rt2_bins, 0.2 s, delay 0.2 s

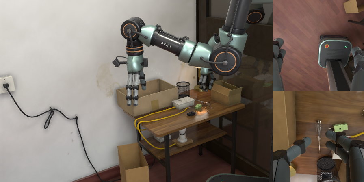R 253 -510 107, 0 0 -100, 60 80 0, 27, tips 0 -23 146, 12 21 147, -12 21 147. L 432 237 361, 0 0 -100, 0 -100 0, 126, tips 0 75 145, 12 -74 147, -12 -74 147. Camera 101 1259 781, 29 -89 -36, -96 -28 -8

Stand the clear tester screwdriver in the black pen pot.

0 128 128 118 128 128 128 199 128 128 128 128 128 128 128 128 128 128 128 117 128 128 128 0 128 128 128 128 128 128 128 128 128
